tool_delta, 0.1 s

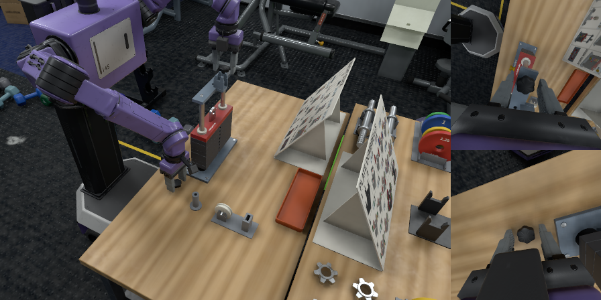R -126 873 743, 0 100 0, 55 0 84, 50. L 23 551 957, 0 100 0, 95 0 -31, 46. Base. Camera 1631, 3 69 72, 100 -5 0

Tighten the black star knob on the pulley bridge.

R500500500 L501500500500500437500 B500500500
